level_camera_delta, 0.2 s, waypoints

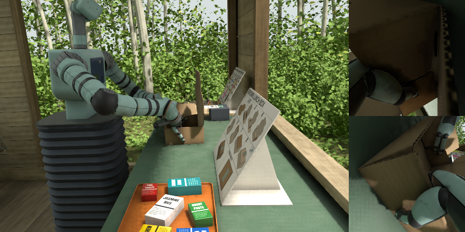R 16 410 1230, 37 93 -4, 8 2 100, 19, tips 11 28 103, 18 60 104, 4 61 103. L 41 387 1481, 86 49 11, -10 -5 99, 0, tips 14 -35 104, 18 -44 105, 3 -44 105. Base. Camera 434, -1 24 97, 100 6 0

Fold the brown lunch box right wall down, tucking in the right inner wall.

R501517497498500501481t507536479i499475491m501490498 L500504500500500498500t508462474i497523487m501509496 B500500500
